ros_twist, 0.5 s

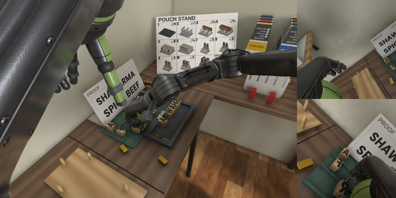R 530 -67 31, 5 1 -100, 99 15 5, 14, tips 15 26 124, 15 66 125, 7 43 71, -10 40 63, -21 39 57. L 448 116 352, 0 0 -100, -100 0 0, 96, tips 15 12 123, 21 -106 124, 4 -106 125, -13 -107 122, -28 -104 102. Base. Camera 240 256 514, 44 -63 -64, -85 -52 -7

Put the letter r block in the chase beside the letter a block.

right_twist: {linear: {x: -0.009, y: -0.002, z: 0.069}, angular: {x: 0.00, y: 0.00, z: -0.03}}
right_gripper: {position: 0.000}
right_thumb: {thumb_x: 0.000, thumb_y: 0.000, thumb_z: 0.000}
right_index: {index_x: 0.000, index_y: -0.003, index_z: -0.002}
right_middle: {middle_x: 0.000, middle_y: 0.000, middle_z: -0.011}
right_ring: {ring_x: 0.000, ring_y: 0.000, ring_z: -0.008}
right_little: {little_x: -0.001, little_y: 0.000, little_z: -0.004}
left_twist: {linear: {x: 0.000, y: 0.000, z: 0.000}, angular: {x: 0.00, y: 0.00, z: 0.00}}
left_gripper: {position: 0.096}
left_thumb: {thumb_x: 0.000, thumb_y: 0.000, thumb_z: 0.000}
left_index: {index_x: 0.000, index_y: 0.000, index_z: 0.000}
left_middle: {middle_x: 0.000, middle_y: 0.000, middle_z: 0.000}
left_ring: {ring_x: 0.000, ring_y: 0.000, ring_z: 0.000}
left_little: {little_x: 0.000, little_y: 0.000, little_z: 0.000}
cmd_vel: {linear: {x: 0.000, y: 0.000}, angular: {z: 0.000}}
